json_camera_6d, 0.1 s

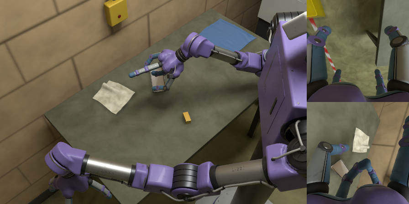R -10 -109 1443, -68 46 58, -37 -89 26, 80, tips 0 -50 179, 146 0 157, 0 50 179, 27 0 129. L -277 342 1204, 3 62 79, 14 -78 61, 195, tips 0 110 179, 110 0 179, 0 -110 179, -110 0 179. Camera 1244, -3 -61 -79
{"right": {"position": [-0.010, -0.109, 1.443], "rotation": [-0.633, 0.036, -0.773, -0.374, -0.889, 0.265], "gripper": 0.080, "thumb": [0.000, -0.050, 0.179], "index": [0.146, 0.000, 0.157], "middle": [0.000, 0.050, 0.179], "ring": [0.027, 0.000, 0.129]}, "left": {"position": [-0.277, 0.342, 1.204], "rotation": [-0.990, -0.094, 0.107, 0.140, -0.782, 0.607], "gripper": 0.195, "thumb": [0.000, 0.110, 0.179], "index": [0.110, 0.000, 0.179], "middle": [0.000, -0.110, 0.179], "ring": [-0.110, 0.000, 0.179]}}

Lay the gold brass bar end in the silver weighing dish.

{"right": {"position": [-0.017, -0.082, 1.435], "rotation": [-0.696, 0.045, -0.717, -0.441, -0.815, 0.377], "gripper": 0.080, "thumb": [0.000, -0.049, 0.179], "index": [0.146, 0.000, 0.158], "middle": [0.000, 0.050, 0.179], "ring": [0.027, 0.000, 0.125]}, "left": {"position": [-0.278, 0.342, 1.204], "rotation": [-0.990, -0.094, 0.107, 0.140, -0.783, 0.606], "gripper": 0.195, "thumb": [0.000, 0.110, 0.179], "index": [0.110, 0.000, 0.179], "middle": [0.000, -0.110, 0.179], "ring": [-0.110, 0.000, 0.179]}}
